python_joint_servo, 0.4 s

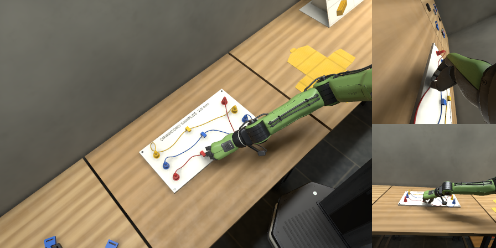R joints -14 34 97 -37 4, 446 -416 29, 19 -47 -86, 98 17 13, 0, tips 14 39 124, 16 56 125, 6 44 74, -10 40 66. Torso joints 793. Base. Camera 684 17 1104, -16 -48 -86, -91 41 -6
arm.servo_j([-0.247, 0.591, 1.699, -0.645, 0.078])
arm.gripper.move(0.000)
arm.move_thumb(0.014, 0.039, 0.124)
arm.move_index(0.016, 0.056, 0.125)
arm.move_middle(0.006, 0.044, 0.074)
arm.move_ring(-0.010, 0.040, 0.066)
torso.move(0.793)
base.move(0.000, 0.000, 0.000)

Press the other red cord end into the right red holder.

arm.servo_j([-0.228, 0.603, 1.664, -0.640, 0.099])
arm.move_thumb(0.015, 0.036, 0.125)
arm.move_middle(0.006, 0.044, 0.075)
